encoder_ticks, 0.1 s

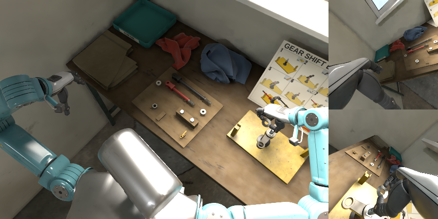R joints 112 78 -69 95 115 -84 -30, 512 -385 974, -1 2 -100, 62 79 1, 16, tips 17 25 107, 18 67 108, 6 45 64. L joints 158 61 -71 115 110 -115 59, 378 278 1161, 0 0 -100, -100 0 0, 96, tips 15 12 123, 21 -106 124, 4 -106 125. Torso joints 133. Base. Camera 76 -144 1830, 43 16 -89, 24 -97 -5
3328,2938,1264,3129,3353,1091,1707,16,17,25,107,18,67,108,6,45,64,3850,2746,1239,3353,3304,744,2719,96,15,12,123,21,-106,124,4,-106,125,133,0,0,2048

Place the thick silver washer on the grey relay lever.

3312,2953,1274,3071,3382,1041,1569,12,17,27,105,18,64,106,6,45,64,3850,2746,1239,3352,3304,743,2718,96,15,12,123,21,-106,124,4,-106,125,133,0,0,2048
